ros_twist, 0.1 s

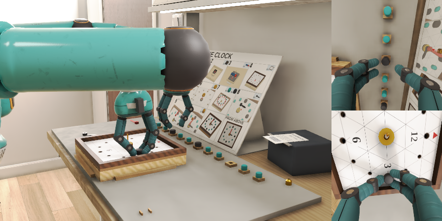R 435 -83 59, 7 1 -100, 100 -1 7, 9, tips 0 -13 145, 12 14 146, -12 13 146. L 646 110 55, -7 0 -100, 100 -1 -7, 30, tips 0 24 146, 12 -23 146, -12 -23 146. Base. Camera 121 -825 337, 46 86 -22, 88 -47 -1

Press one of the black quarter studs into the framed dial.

right_twist: {linear: {x: 0.000, y: -0.001, z: 0.010}, angular: {x: 0.00, y: 0.00, z: 0.00}}
right_gripper: {position: 0.000}
right_thumb: {thumb_x: 0.000, thumb_y: 0.000, thumb_z: 0.000}
right_index: {index_x: 0.000, index_y: 0.000, index_z: 0.000}
right_middle: {middle_x: 0.000, middle_y: 0.000, middle_z: 0.000}
left_twist: {linear: {x: 0.000, y: 0.000, z: 0.000}, angular: {x: 0.00, y: 0.00, z: 0.00}}
left_gripper: {position: 0.031}
left_thumb: {thumb_x: 0.000, thumb_y: 0.000, thumb_z: 0.000}
left_index: {index_x: 0.000, index_y: 0.000, index_z: 0.000}
left_middle: {middle_x: 0.000, middle_y: 0.000, middle_z: 0.000}
cmd_vel: {linear: {x: 0.000, y: 0.000}, angular: {z: 0.00}}
